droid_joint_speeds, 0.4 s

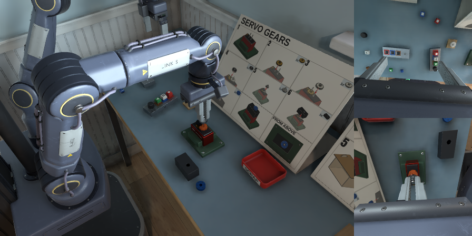R joints 6 16 8 83 -22 82 -85, 461 -296 112, 0 1 -100, -100 1 0, 9. L joints -32 39 -2 48 -16 103 27, 512 47 208, 0 0 -100, 0 -100 0, 110. Torso joints 285. Base. Camera 128 -775 662, 33 64 -69, 85 -53 -8

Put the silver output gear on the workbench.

[-0.01, -0.03, 0.00, 0.01, 0.00, 0.02, 0.00, 0.94, 0.00, 0.00, 0.00, 0.00, 0.00, 0.00, 0.00, 0.00, 0.000, 0.000, 0.000, 0.000]
